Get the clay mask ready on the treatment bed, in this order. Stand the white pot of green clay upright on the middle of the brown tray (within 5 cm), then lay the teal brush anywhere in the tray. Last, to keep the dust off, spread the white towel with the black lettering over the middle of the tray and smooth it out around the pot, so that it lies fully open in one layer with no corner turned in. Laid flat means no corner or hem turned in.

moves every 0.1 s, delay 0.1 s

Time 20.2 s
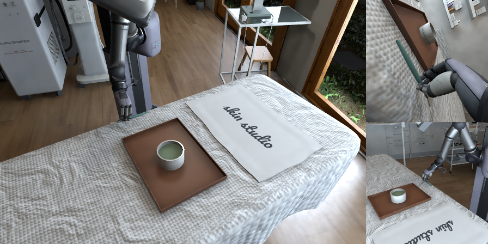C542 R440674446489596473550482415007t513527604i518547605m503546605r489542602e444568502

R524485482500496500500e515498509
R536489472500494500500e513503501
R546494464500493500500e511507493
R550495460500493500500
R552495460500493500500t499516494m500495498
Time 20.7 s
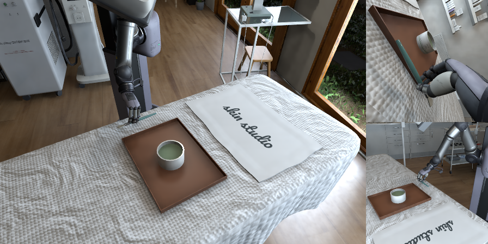C542 R453669436490596473555482419007t513527604i518547605m503546605r489542602e449568504

R552496460500492500500t499518493i499489495
R548502463500493500500t500520492i499488495m501494497
R541509468499494500500t500521492i499487495m501493497
R527518479499496500500
R514523490
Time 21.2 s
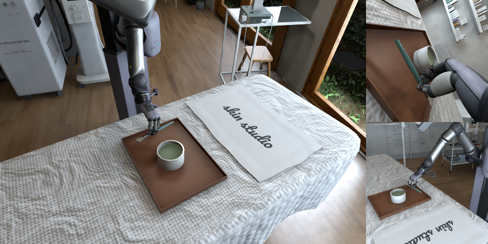C542 R473671420493596472563483424007t512527604i519546605m504546606r489543602e452574496

R504523498
R500519501t500517494i498491496m500495497
R500511501t500506499i499497499m500498499r500499500
R500505501t500499500i500501500m500501500r500501500
Rt500498500i500502500m500502500r500502500
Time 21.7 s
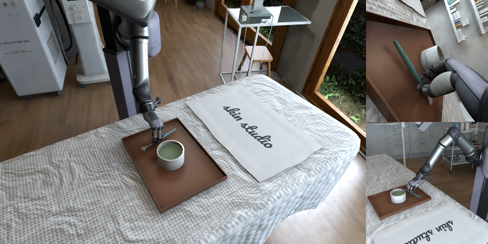C542 R475679418493596472564482425008t512526605i519546606m504547606r489543602e457581491

Rt500497500i501504500m500504500r500504500
Rt500496500i501504500m500504500r500505500
Rt500491500i500512500m500512500r500515500
Rt500495500i499511500m500510500
Ri498508500r500511500
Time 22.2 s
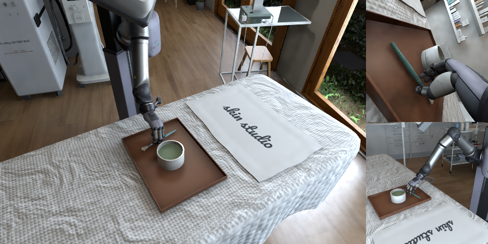C542 R475679418493596472564482425024t512519605i520555606m504555606r489553602e457582491

Rt500501500i498503500
hold
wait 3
R501488502
R503477505500500499500t500498500i500502500m500501500r500501500
R510469515502502497500
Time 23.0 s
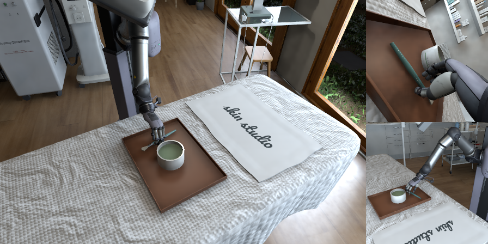C542 R475678418493596472564482425029t512519605i518560606m504560606r489561602e457581491

R518470527505504495500t500497500i500503500m500503500r500502500
R528480539508505493500r500503500
R533491548509506491500t501497500i500502500m500503500
R536499552510507490500t501497500i500503500m500503500r500504500
R537503554510508490500
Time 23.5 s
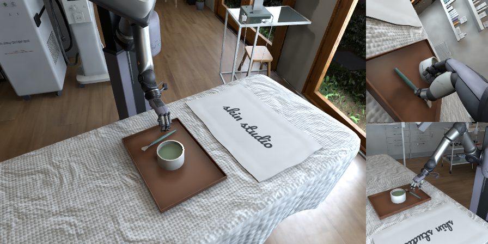C542 R483669430499598479559483421035t512516605i518563606m504563606r489564602e456572501

R538503554510508490500t500496500i500504500m500504500r500504500
R537504554510508490500t500497500
R537503554510507490500t500495500i500504500m500504500r500504500
R537504554511507490500t500497500
R536504553510507490500t500496500i500504500m500504500r500504500
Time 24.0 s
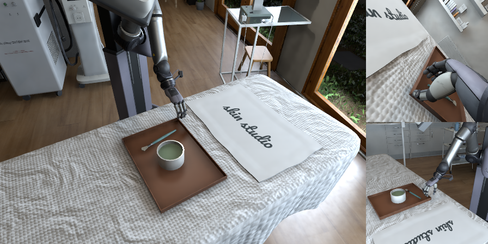C542 R498670450511599491548487413043t513512605i518567606m504568606r489568602e465569514

R534504550510507491500t500497500
R528503542508506493500t500497500i500503500m500503500r500503500
R522502532506504494500
R513501520504502496500
R506500510502501498500
